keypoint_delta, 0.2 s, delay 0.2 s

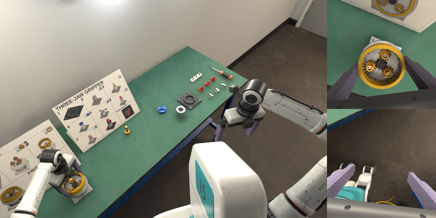R 280 746 461, 0 100 0, 97 0 25, 128. L -424 1014 373, 0 100 0, 28 0 96, 101. Base. Camera 1103, 0 78 63, 100 0 0

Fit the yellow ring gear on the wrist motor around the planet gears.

R498500502501501499501501499 L500506499494501482505500518 B500500500
